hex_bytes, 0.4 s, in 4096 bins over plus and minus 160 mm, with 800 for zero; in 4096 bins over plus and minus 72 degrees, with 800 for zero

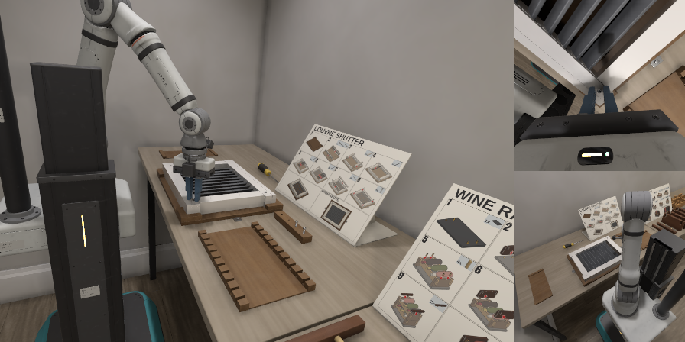R -156 377 826, 1 100 0, 97 -1 -24, 15. Base. Camera 445, 3 32 95, 100 -9 0

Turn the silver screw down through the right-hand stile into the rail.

7FF8038008017FE2C9DDB800800800
